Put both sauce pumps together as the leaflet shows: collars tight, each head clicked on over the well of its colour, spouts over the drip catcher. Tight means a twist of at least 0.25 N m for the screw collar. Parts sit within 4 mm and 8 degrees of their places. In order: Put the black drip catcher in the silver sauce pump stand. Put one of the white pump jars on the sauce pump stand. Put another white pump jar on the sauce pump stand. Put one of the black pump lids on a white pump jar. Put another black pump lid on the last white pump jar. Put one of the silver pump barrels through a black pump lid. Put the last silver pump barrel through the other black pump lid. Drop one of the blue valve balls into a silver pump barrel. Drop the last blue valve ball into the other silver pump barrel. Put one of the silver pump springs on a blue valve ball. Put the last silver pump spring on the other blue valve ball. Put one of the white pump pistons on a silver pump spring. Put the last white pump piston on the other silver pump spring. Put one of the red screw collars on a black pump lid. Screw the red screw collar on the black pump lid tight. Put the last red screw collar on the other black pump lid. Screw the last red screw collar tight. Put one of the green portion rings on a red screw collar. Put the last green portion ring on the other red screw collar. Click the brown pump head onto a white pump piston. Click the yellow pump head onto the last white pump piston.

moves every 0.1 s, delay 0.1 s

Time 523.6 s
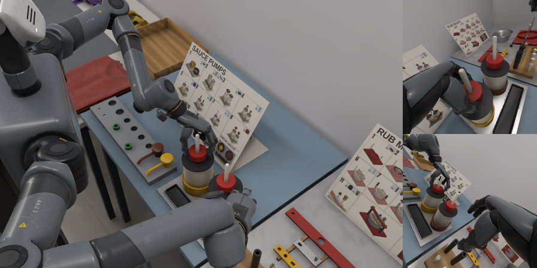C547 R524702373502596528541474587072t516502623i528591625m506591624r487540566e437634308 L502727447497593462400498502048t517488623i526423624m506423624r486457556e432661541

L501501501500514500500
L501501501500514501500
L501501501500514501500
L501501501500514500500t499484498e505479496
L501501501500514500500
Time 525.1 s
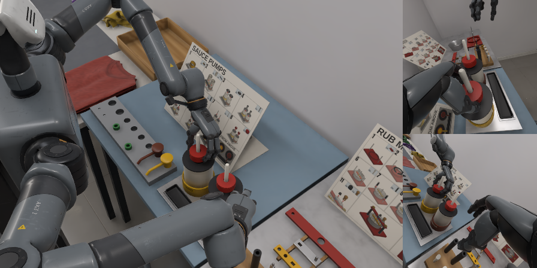C547 R523702372502596528541474587072t516502623i528591625m506591624r487540566e437635308 L503727447473592472424498565048t517488623i526424624m506423624r486457556e442636529

L500501501500515500500
L500501500501514501500
L500501500501514501500
L500501500500515500500
L500501501500515500500
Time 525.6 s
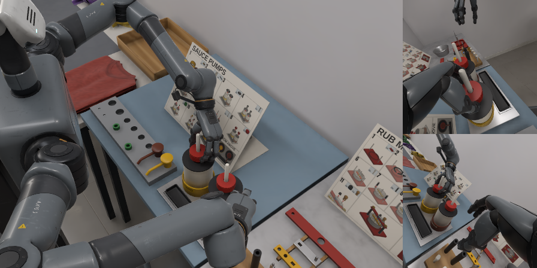C547 R524702372502596528541474587072t516502623i528591625m506591624r487540566e437635308 L503727447467592480443497582048t516488623i526424624m506423624r486457556e443649532

L500501501500514500500e509512493
L500501500500514501500
L500501500500514501500
L501501500500514500500
L501501501501514500500
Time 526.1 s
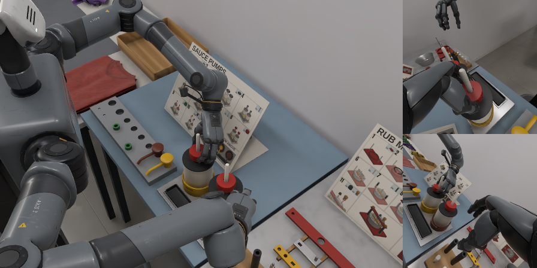C547 R524702373502596528541474587072t516502623i528591625m506591624r487540566e437634308 L504727447463592489466498594048t516488623i526424624m506423624r486457556e447656528

L500501500501514500500
L500501500500514500500e511504488
Re499503500 L501501500500514500500
L501501501501514500500
L501501501501514500500
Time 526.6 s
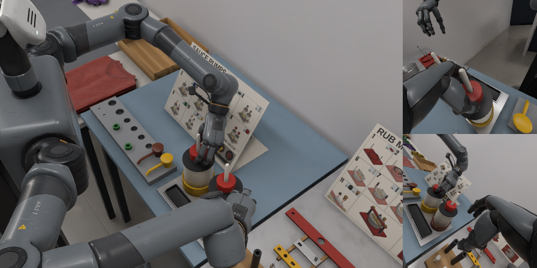C547 R524702373502596528541474587072t516502623i528591625m506591624r487540566e437635308 L504727447462592500494498600048t516488623i526424624m506423624r486457556e454659521

L500501501500514500500
L500501501500512500500
L500501501501509500500
L501501501501505500500
hold
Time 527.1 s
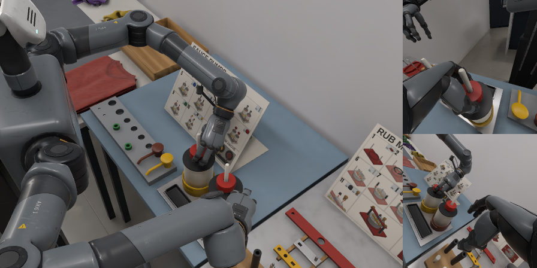C547 R523702373502596528541474587072t516502623i528591625m506591624r487540566e437635308 L504727446463592507513498599048t516488623i526424624m506423624r486457556e457662516

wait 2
Lt500491500i500504500m500505500
Lt500499500i500501500m500501500
Lt500501500i500499500m500499500
Lt500502500i500499500m500499500
L500501501t500502500i500498500m500498500
Lt500503500i500498500m500498500
Lt500507500i501491500m500491500r500501503
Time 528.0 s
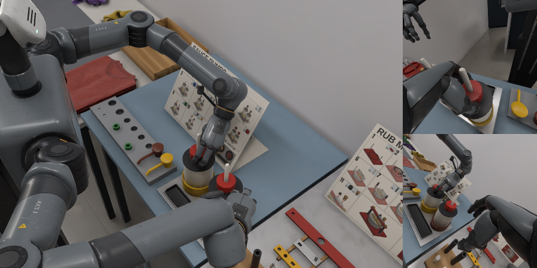C547 R524702373502596528541474587072t516502623i528591625m506591624r487540566e437635308 L504727447463592507513498599054t516490623i527420625m506420625r486457556e457662515

Li501488500m500488500r500502506
Lm500491500r500502508
Li500497500m500497500r500501506
Li500501500m500501500r500500504
Lr500500503
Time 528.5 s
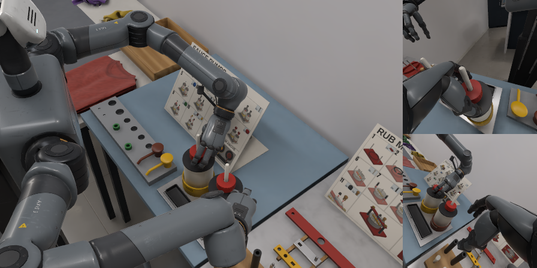C547 R524702373502596528541474588072t516502623i528591625m506591624r487540566e437635308 L504728447463592507513498599071t516497623i528409625m506409625r487460565e457662515

hold
hold
L500500500500496500500
L500500501500492500500
L499500502500487500500
L499499502500483500500
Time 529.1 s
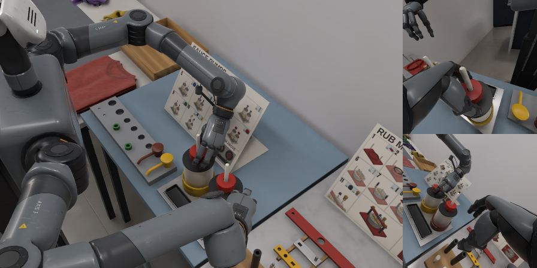C547 R524702373502596528541474587072t516502623i528591625m506591624r487540566e437635308 L504728447462592503502497600071t516497623i528410625m506410625r487460567e455661519

L499499502500482500500e488492517
L500500501500482500500
L500500501500482500500
L500500501499482500500
L499499501499481500500e487487514
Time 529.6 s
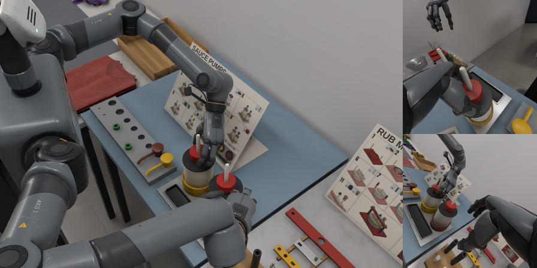C547 R524702373502596528541474587072t516502623i528591625m506591624r487540566e437635308 L504727447463592490469497595071t516497623i528410625m506410625r487460567e448657527

L499500501500481500500
L499500501500482499500
L499500501500482499500
L499500501500482500500
L499500501500482500500e494474500
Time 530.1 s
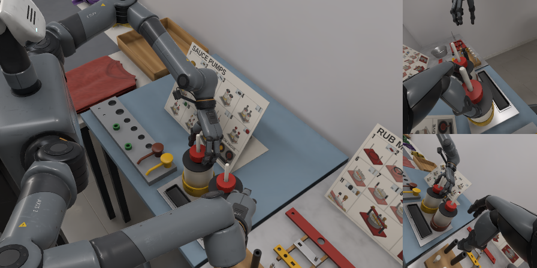C547 R524702373502596528541474588072t516502623i528591625m506591624r487540566e437634308 L503727447468592479441498581071t516497623i528410625m506410625r487460567e443651532

L499500500500482500500
L500500500500482500500
L500500501501485500500e502462484
L498499501500489500500e502470486
L498500500500491501500e496496502
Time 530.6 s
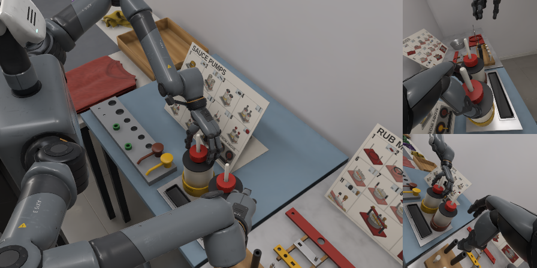C547 R524702373502596528541474587072t516502623i528591625m506591624r487540566e437635308 L503727448475593471420497559071t516497623i528410625m506410625r487460567e442634528

L498501500500490501500
L499501501500486500500
L499499502499482499500
L500499503499481499500
L499499501500481499500
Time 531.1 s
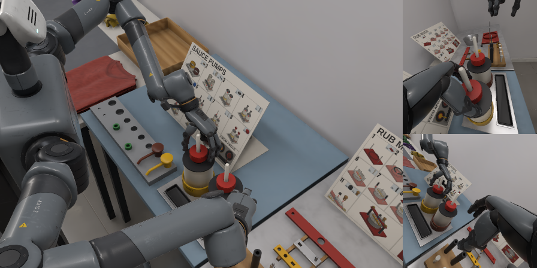C547 R524702373502596528541474588072t516502623i528591625m506591624r487540566e437635308 L502728448483592466407497538071t516497623i528410625m506410625r487460567e436645536

L499500499500481499500
L500500499500481500500
L500500499500482500500
L499500499500482500500
L498500500500482500500
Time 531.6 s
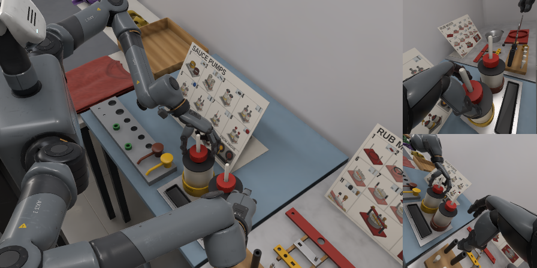C547 R524702373502596528541474587072t516502623i528591625m506591624r487540566e437635308 L502727447496593462400497504071t516497623i528410625m506410625r487460567e433659541

L498500500500482500500
L499500499500482499500e508510494
L499500499500482499500
L499500499500482500500
L498501500500482500500
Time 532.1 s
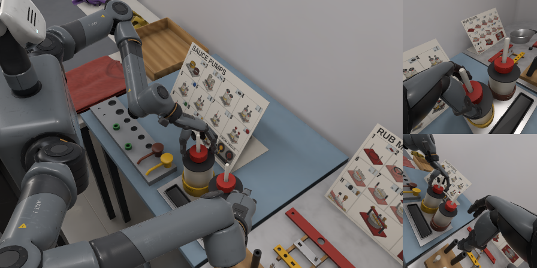C547 R524702373502596528541474588072t516502623i528591625m506591624r487540566e437635308 L502727447511592463406498467071t516497623i528410625m506410625r487460567e437667537

L498501500500482500500
L499500499501482500500e515508486
L499500498501482500500
L499500498500483500500
L499500499500485501500
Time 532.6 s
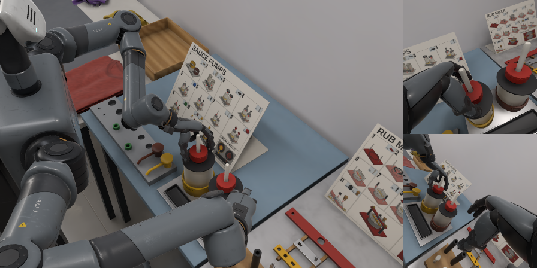C547 R524702373502596528541474588072t516502623i528591625m506591624r487540566e437634308 L501727446521592468420498440071t516497623i528410625m506410625r487460567e442671532

L499500500501489501500
L499500500501492500500e508501492
L500500500500495500500
hold
hold
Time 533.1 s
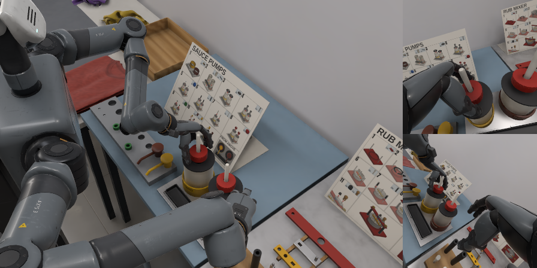C547 R524702373502596528541474587072t516502623i528591625m506591624r487540566e437635308 L501727446526592472431497428071t516497623i528410625m506410625r487460567e447674527

hold
Lt501495500i500504500m500504500
Lt501494500i500505500m500505500
Li500505500m500505500
Lt500495500i500505500m500505500
Lt500495500i500505500m500505500
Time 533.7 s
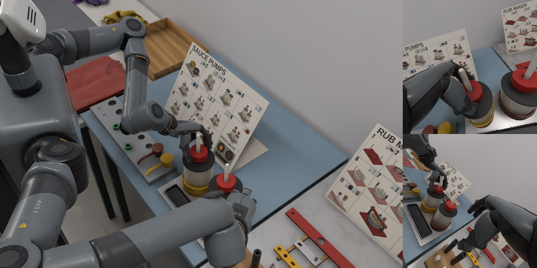C547 R524702373502596528541474587072t516502623i528591625m506591624r487540566e437635308 L501727446526593472431497428059t517491623i527416625m506416625r487460567e447674527

Li500505500m500505500
Lt500496500i500505500m500505500
Lt500501500i500505500m500506500
Li500505500m500502500
Lt500495500i500501500m500502499
Lt500487499i500503499m500503498r500500497
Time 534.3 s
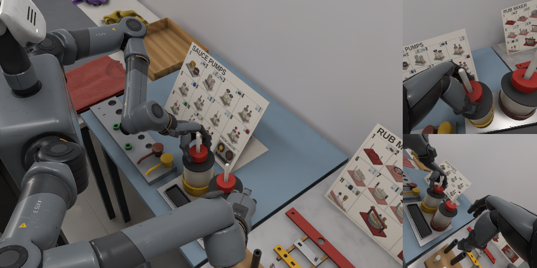C547 R524702373502596528541474588072t516502623i528591625m506591624r487540566e437635308 L502727446526593472431497428051t517490623i526422625m506422625r487460567e447674527

Lt501481498i500505499m500506498
Li500506499r500500497
Lt501483498i499508499m500509498r500500497
Lr500500497
Lr500500497
Lr500500497
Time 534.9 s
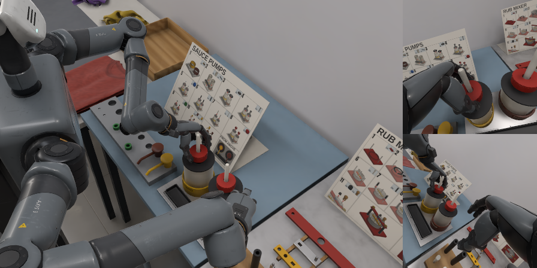C547 R524702373502596528541474587072t516502623i528591625m506591624r487540566e437635308 L501727446526593472431497428048t517487623i526422624m506422624r487460561e447674527

hold
L500500500500503500500m500508499r500499497
L500501501500507500500
L500501501500511500500
L500501501500513500500r500499499
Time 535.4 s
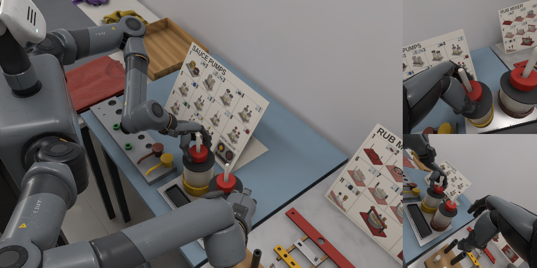C547 R524702373502596528541474587072t516502623i528591625m506591624r487540566e437635308 L501727446524593470426497433048t517487623i526422624m506422625r487459557e445673529

L500502501500514500500
L500502501500514500500
L500501501500514500500e489490512
L501501501500514500500
L501501501500514500500
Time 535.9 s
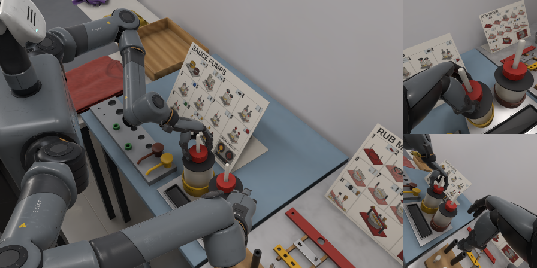C547 R524702373502596528541474587072t516502623i528591625m506591624r487540566e437634308 L501727446516593466411498454048t517487624i526422624m506422625r487458557e439669535

L501501501499514500500
L501501501499514500500
L501501502500514500500
L501501501500514500500e492490507
L501501501500514500500
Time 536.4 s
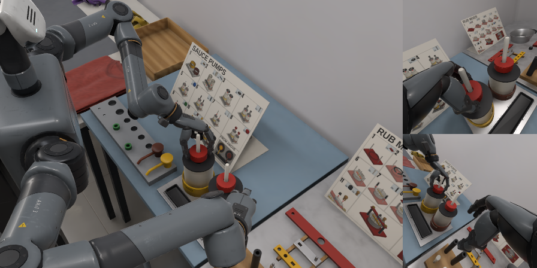C547 R523702373502596528541474587072t516502623i528591625m506591624r487540566e437634308 L502727447506593463402498478048t517487624i526422624m506422625r487458557e434665539

L501501501500514500500
L501501501500514500500
L501501501500514500500
L501501500500514500500
L501501501499514501500
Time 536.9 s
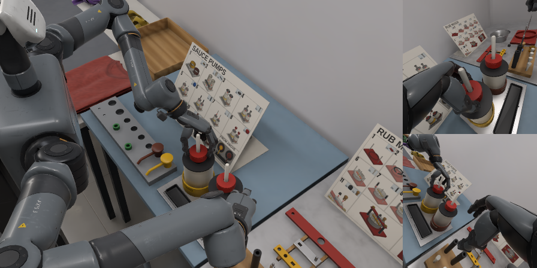C547 R523702373502596528541474587072t516502623i528591625m506591624r487540566e437635308 L502727447497593462400498502048t517487624i526422624m506422625r487458557e432661540

L501502501500514501500e502484499
L501502500500514500500
L501501500500514500500
L501501501500514500500
L501502500500514501500
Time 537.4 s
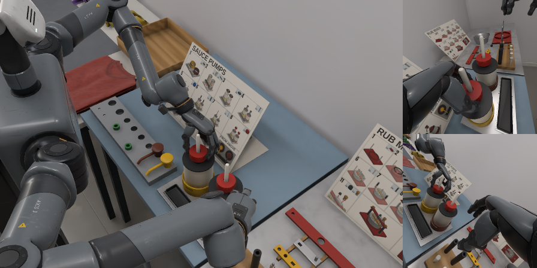C547 R523702373502596528541474587072t516502623i528591625m506591624r487540566e437634308 L502727447487592464404498528048t517487624i526422624m506422625r487458557e433653540

L500501500500514501500
L500501500500513500500e513467483
L501501500500512500500e515464478
L501501500501511501500e516460471
L503501501501510500500e512477479
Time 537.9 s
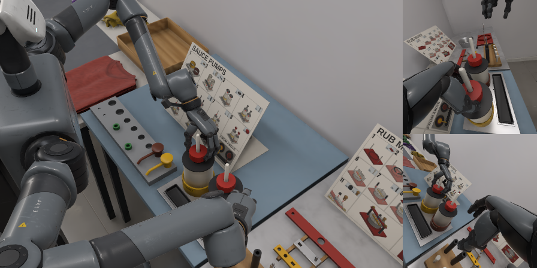C547 R523702373502596528541474588072t516502623i528591625m506591624r487540566e437634308 L502728447478592468415498552048t517487624i526422624m506422625r487458557e441634529

L502501500501511500500
L500501500501513500500
L500501502500514500500t499483497r500499500
L501501501500515501500
L501501500500515501500
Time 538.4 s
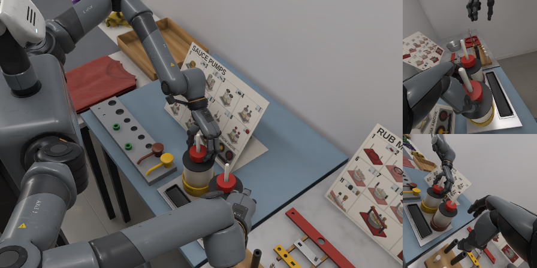C547 R523702373502596528541474588072t516502623i528591625m506591624r487540566e437635308 L503728447472593474429498570048t518486623i526422624m506422625r486457557e442645532

L500501499500514500500
L500501500500514500500
L501501500500514501500
L501501500500514501500
L501501500500514500500
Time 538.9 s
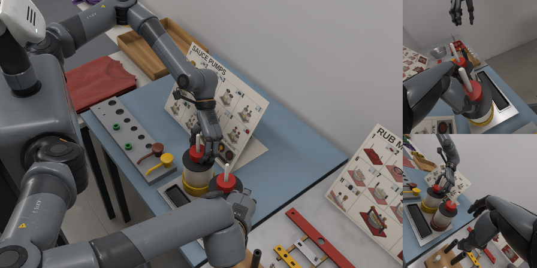C547 R523702373502596528541474587072t516502623i528591625m506591624r487540566e437635308 L503728447466592482449498586048t517486623i526422624m506422625r486457557e445654531

L501501500500514500500e509508491
L501501500500514500500
L501501500501515500500
L501501500501514500500
L501501500500514500500
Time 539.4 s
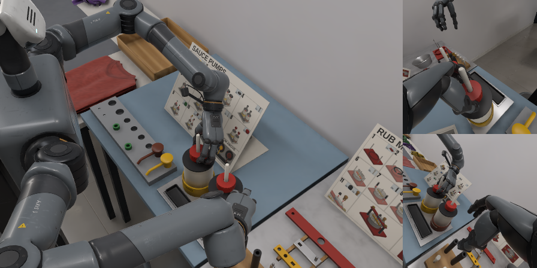C547 R523702373502596528541474587072t516502623i528591625m506591624r487540566e437635308 L503728447463592491471498596048t517486623i526422624m506422625r486457557e449658527

L501501500500514500500
L501501500501514500500
L501501500501514500500
L501501500500514501500
L501501500500513501500e510500485
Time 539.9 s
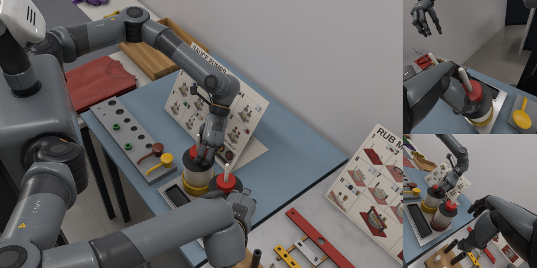C547 R523702373502596528541474587072t516502623i528591625m506591624r487540566e437635308 L504728447462593502500498600048t517486623i526422624m506421625r486457557e455663519

L501501500501510500500
L501501500501507500500
hold
hold
hold
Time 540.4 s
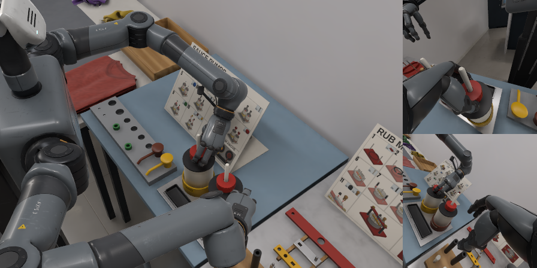C547 R523702373502596528541474587072t516502623i528591625m506591624r487540566e437635308 L504728447462592507513498599048t517486623i526422624m506421625r486457557e457662515

Lt500490499i500505500m500505499
Lt500498500i500501500m500501500
Lt500501500i500499500m500499500
Lt500501500i500499500m500499500
Lt500502500i500498500m500498500
Lt500503500i500498500m500498500
Lt500507500i501493500m500492500r500501503
Lt500508500i501491500m500491500r500501505
Lt500506500r500501505
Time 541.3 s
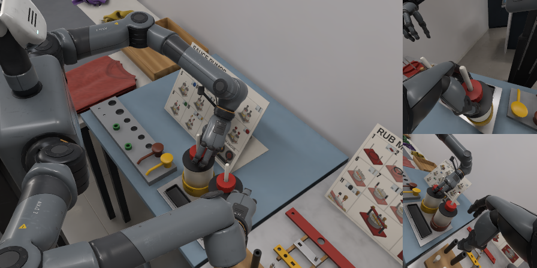C547 R524702373502596528541474587072t516502623i528591625m506591624r487540566e437635308 L504728447462592507513498599064t517494623i527413625m506413625r487458559e457662515

Lr500501505
Lr500501505
Lr500501504
hold
hold
